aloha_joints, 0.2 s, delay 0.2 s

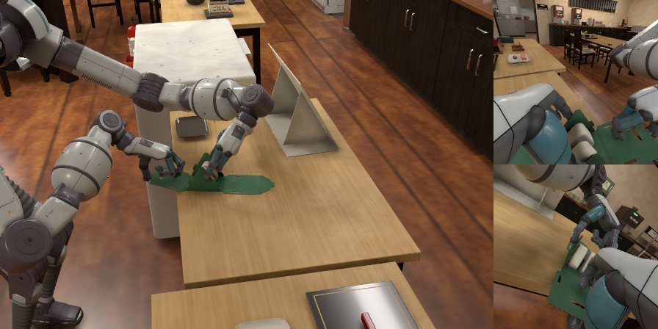R joints 66 27 -70 127 -4 -98 72, 582 40 773, 22 -1 -98, 98 -1 22, 28, tips 24 25 134, 25 92 135, 9 54 93. L joints 82 19 -41 67 93 -103 -37, 726 52 828, -57 -3 -82, -6 100 0, 58, tips 22 -5 154, 21 -113 155, 9 -54 90. Torso joints 395. Base. Camera 1062 -1297 1674, -14 84 -52, 99 15 -3
[1.438, 0.337, -0.709, 1.167, 1.623, -1.799, -0.641, 0.49, 0.022, -0.005, 0.154, 0.021, -0.113, 0.155, 0.009, -0.054, 0.090, 1.153, 0.471, -1.218, 2.224, -0.073, -1.714, 1.249, 0.23, 0.024, 0.025, 0.134, 0.025, 0.092, 0.135, 0.009, 0.054, 0.093, 0.395, 0.000, 0.000, 0.000]

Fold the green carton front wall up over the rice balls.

[1.438, 0.338, -0.709, 1.168, 1.623, -1.799, -0.640, 0.48, 0.021, -0.005, 0.153, 0.021, -0.113, 0.155, 0.009, -0.054, 0.091, 1.212, 0.530, -1.169, 2.245, 0.153, -1.563, 1.090, 0.24, 0.024, 0.025, 0.133, 0.024, 0.092, 0.135, 0.009, 0.055, 0.093, 0.395, 0.000, 0.000, 0.000]
